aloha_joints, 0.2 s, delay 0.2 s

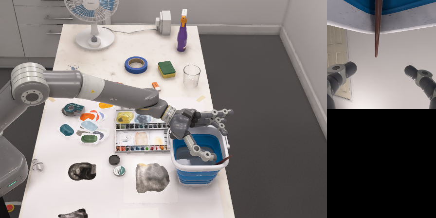R joints -49 38 12 83 -119 49 20, 646 615 1044, 90 31 -31, -29 95 11, 87, tips 0 -57 175, 30 123 159, 0 53 177, -30 122 159. Torso joints 630. Camera 1116 -243 2091, -47 56 -69, 74 67 4
[-0.859, 0.671, 0.215, 1.449, -2.073, 0.857, 0.346, 0.57, 0.000, -0.057, 0.175, 0.030, 0.123, 0.159, 0.000, 0.053, 0.177, -0.030, 0.122, 0.159, 0.630]

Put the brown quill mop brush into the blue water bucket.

[-0.882, 0.526, 0.236, 1.538, -1.976, 0.898, 0.247, 1.00, 0.000, -0.092, 0.176, 0.030, 0.124, 0.157, 0.000, 0.090, 0.179, -0.030, 0.125, 0.156, 0.630]
